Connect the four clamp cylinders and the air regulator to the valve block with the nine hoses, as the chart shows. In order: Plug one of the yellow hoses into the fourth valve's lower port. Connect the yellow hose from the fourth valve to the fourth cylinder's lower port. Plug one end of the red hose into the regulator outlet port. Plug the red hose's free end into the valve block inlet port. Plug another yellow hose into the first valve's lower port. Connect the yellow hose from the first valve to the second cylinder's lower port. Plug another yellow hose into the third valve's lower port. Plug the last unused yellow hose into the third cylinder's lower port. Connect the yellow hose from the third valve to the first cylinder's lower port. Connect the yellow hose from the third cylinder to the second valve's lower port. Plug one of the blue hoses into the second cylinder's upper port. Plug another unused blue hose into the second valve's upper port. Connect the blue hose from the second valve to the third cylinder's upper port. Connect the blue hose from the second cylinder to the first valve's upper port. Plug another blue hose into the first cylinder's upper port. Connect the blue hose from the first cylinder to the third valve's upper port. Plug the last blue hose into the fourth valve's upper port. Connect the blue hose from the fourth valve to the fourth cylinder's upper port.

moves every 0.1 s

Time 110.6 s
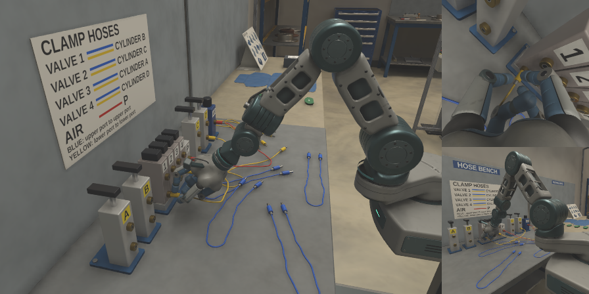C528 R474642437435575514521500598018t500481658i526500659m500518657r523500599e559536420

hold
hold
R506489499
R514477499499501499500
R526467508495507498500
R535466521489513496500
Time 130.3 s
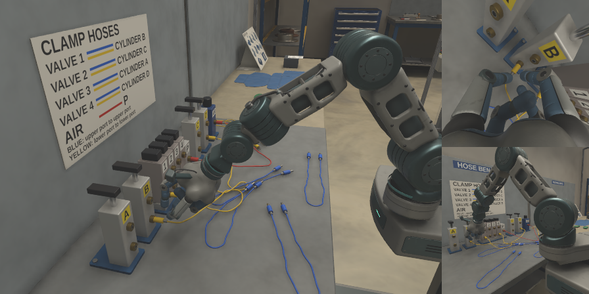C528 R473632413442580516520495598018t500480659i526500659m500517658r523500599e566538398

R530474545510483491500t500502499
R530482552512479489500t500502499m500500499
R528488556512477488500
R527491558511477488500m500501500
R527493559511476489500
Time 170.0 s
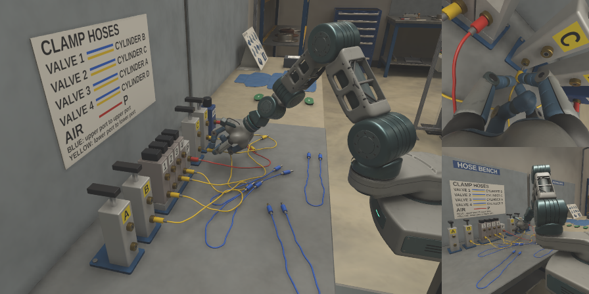C528 R497642505433570525535500594003t500488657i520500658m500510658r523500599e571541456

hold
hold
R500500501
R499500501500501499500
R497499501500502497500
R496498500499502497500
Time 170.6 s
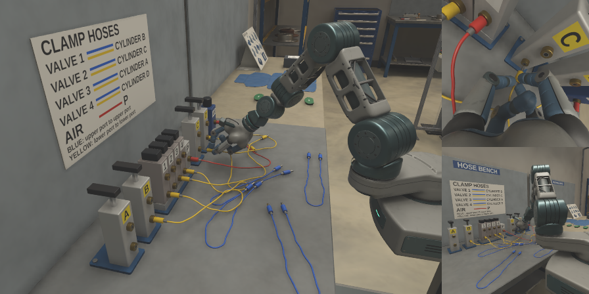C528 R496642505435571526537500593003t500488657i520500658m500510658r523500599e570541455

R496499500
R497500502500501499500
R497500502
R497499500
R497500501
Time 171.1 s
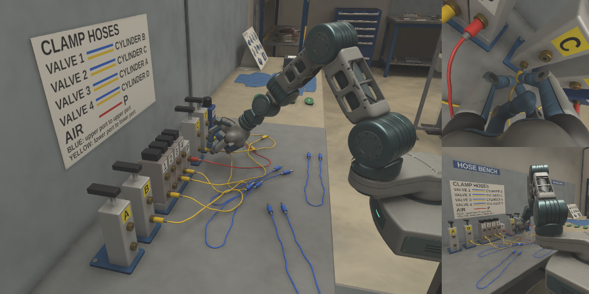C528 R495642505437573526538500593003t500488657i520500658m500510658r523500599e569541454

hold
hold
Rt500500502i506500499m500497497
Rt500500503
Rt500501503i506500499m500496497
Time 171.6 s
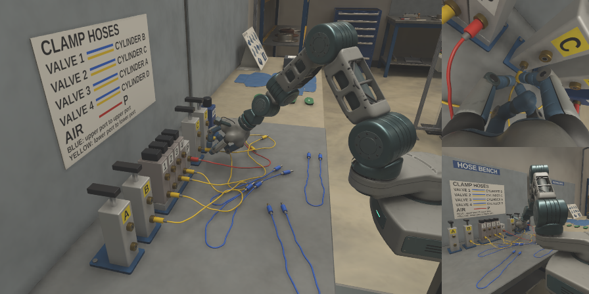C528 R495642505437573526538500593005t500487659i524500657m500511658r523500599e569541455

Rt500503501i503500500m500493495
Rt500505498i500500501m500489494
R500499501t500508494i498500501m500487493
R501499500
R503500500
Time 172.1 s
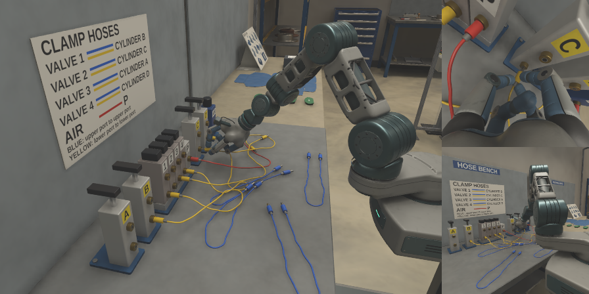C528 R495642505436573526538500593003t500487659i525500658m500509656r523500599e569541454

R503499499
Rt500503498m500497500
Rt500505498m500496500
R498500501t500507497m500495499
R497500501t500508496m500492497
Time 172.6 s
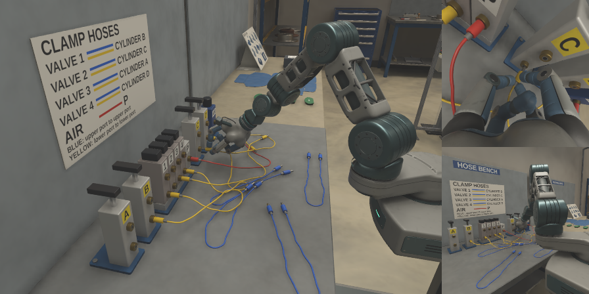C528 R495642505436573526538500593004t500487658i524500658m500511659r523500599e569541454

R497500501t500508495m500489494
Rt500508495m500490494
R497500500
hold
R498499500
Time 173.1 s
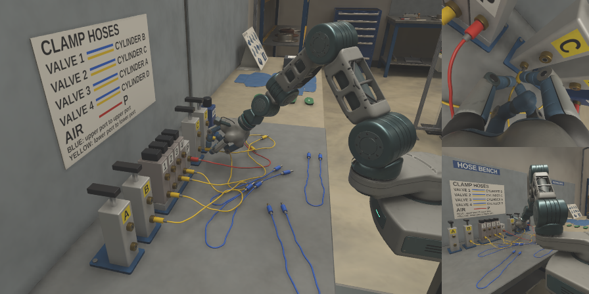C528 R494642505437573526538499592003t500489657i524500658m500511658r523500599e569541454

hold
hold
R500500500
R501500499
R502501498
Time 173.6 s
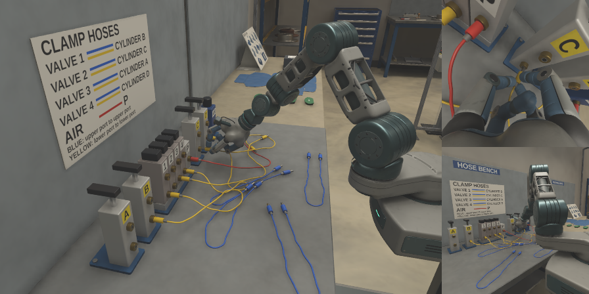C528 R495642505436573526538499593003t500489657i524500658m500511658r523500599e569541454

R502501497
hold
R499500499
R498500500
R497500501
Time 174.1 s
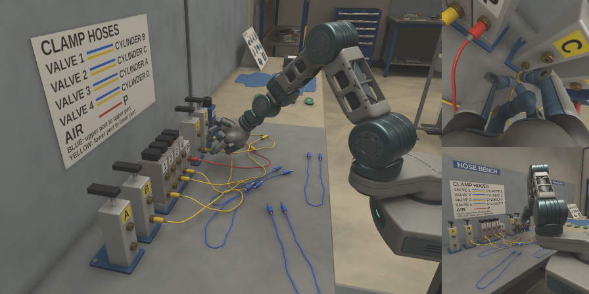C528 R495642504436573526538499593003t500489657i524500658m500511658r523500599e569541454

R498500501
R498500501
hold
hold
hold
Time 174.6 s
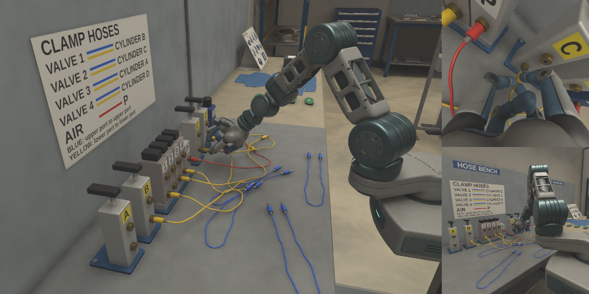C528 R494642505436573526538499593003t500489657i524500658m500511658r523500599e568541454

R499500500
R497500500
R496500501
R496500501
R496500501
